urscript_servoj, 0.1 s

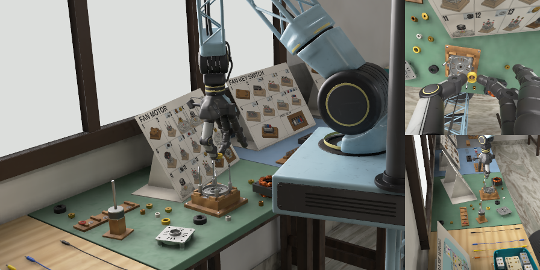R joints 5 38 -35 118 38 35 35, 533 -313 960, 0 0 -100, -19 -98 0, 19, tips 0 -23 175, 30 95 176, 0 19 177, -30 102 174. Torso joints 580. Base. Camera -184 1257 1524, 42 -86 -29, -90 -42 -6
servoj([0.0870, 0.6605, -0.6159, 2.0643, 0.6589, 0.6172, 0.6044])
rq_move(223)
set_thumb([0.000, -0.023, 0.175])
set_index([0.030, 0.095, 0.176])
set_middle([0.000, 0.019, 0.177])
set_ring([-0.030, 0.102, 0.174])
set_torso([0.580])
set_base([0.000, 0.000, 0.0000])

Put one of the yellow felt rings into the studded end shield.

servoj([0.0311, 0.6506, -0.6224, 2.1071, 0.6829, 0.5917, 0.6813])
rq_move(248)
set_thumb([0.000, -0.018, 0.173])
set_index([0.030, 0.096, 0.176])
set_middle([0.000, 0.011, 0.174])
set_ring([-0.030, 0.108, 0.170])
set_base([0.000, 0.000, -0.0003])
